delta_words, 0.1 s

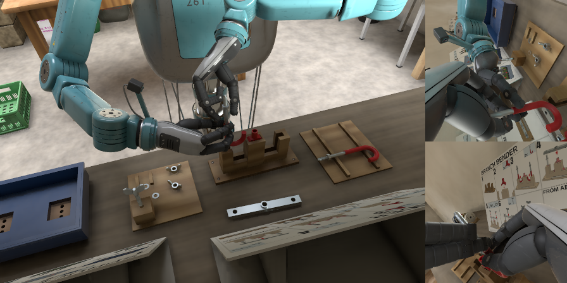R -1 418 438, 77 26 58, 60 0 -80, 6, tips 15 36 125, 21 56 127, 5 57 125. L 1 387 449, 30 71 -64, 91 0 42, 11, tips 15 -28 124, 16 -65 125, 6 -43 75. Base. Camera 565, -4 72 69, 100 6 0

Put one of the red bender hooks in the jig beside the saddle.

R down 5 tipaway 0 close 6t502516494i499487495m500496498 L down 5 near 1 close 1t500500500i500500500m500500500
